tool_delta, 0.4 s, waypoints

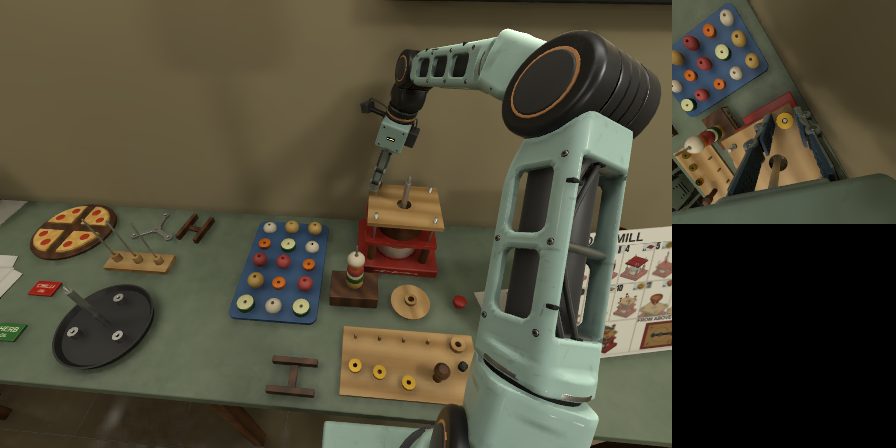R 107 491 635, -17 98 7, 35 -1 94, 36. Base. Head 4 46. Camera 706, 0 72 69, 100 0 0

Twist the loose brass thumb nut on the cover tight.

R500500501499500508484
